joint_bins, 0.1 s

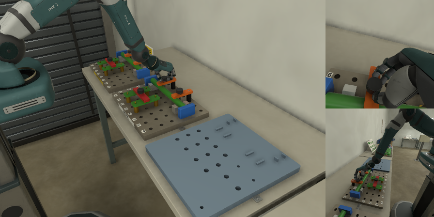R joints -9 58 100 -22 39, 674 129 954, 16 41 -90, 93 -36 0, 21, tips 5 29 122, 25 67 126, 4 64 125. Torso joints 814. Base. Camera 73 -874 1529, 42 73 -54, 84 -53 -6

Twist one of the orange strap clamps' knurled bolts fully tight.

128 128 128 128 128 79 129 126 128 128 130 127 129 130 127 128 128 128 128
